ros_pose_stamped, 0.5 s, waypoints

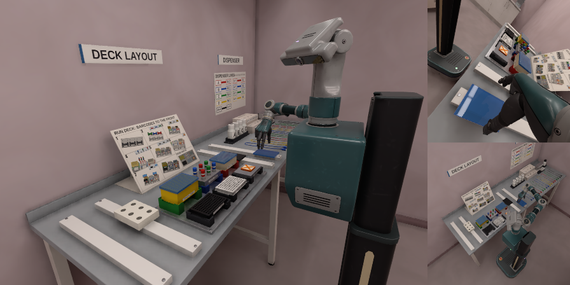R 395 -524 84, 1 1 -100, 7 100 1, 96, tips 16 -13 123, 24 106 124, 6 106 126, -10 40 66, -21 39 60. Base. Camera -23 642 489, 52 -80 -30, -84 -54 -4
pose: {position: {x: 0.3945, y: -0.5238, z: 0.0845}, orientation: {x: 0.034, y: 0.999, z: 0.006, w: 0.005}}
gripper: {position: 0.0960}
thumb: {thumb_x: 0.0157, thumb_y: -0.0125, thumb_z: 0.1229}
index: {index_x: 0.0240, index_y: 0.1057, index_z: 0.1243}
middle: {middle_x: 0.0060, middle_y: 0.1064, middle_z: 0.1257}
ring: {ring_x: -0.0096, ring_y: 0.0398, ring_z: 0.0656}
little: {little_x: -0.0214, little_y: 0.0390, little_z: 0.0598}
base: {forward: 0.0000, left: 0.0000, turn_left: 0.000}

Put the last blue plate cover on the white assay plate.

pose: {position: {x: 0.3900, y: -0.5345, z: 0.0764}, orientation: {x: 0.001, y: 1.000, z: 0.001, w: -0.001}}
thumb: {thumb_x: 0.0156, thumb_y: -0.0126, thumb_z: 0.1233}
index: {index_x: 0.0236, index_y: 0.1054, index_z: 0.1244}
middle: {middle_x: 0.0060, middle_y: 0.1066, middle_z: 0.1257}
ring: {ring_x: -0.0096, ring_y: 0.0397, ring_z: 0.0656}
little: {little_x: -0.0213, little_y: 0.0390, little_z: 0.0599}
base: {forward: 0.0000, left: 0.0002, turn_left: 0.000}
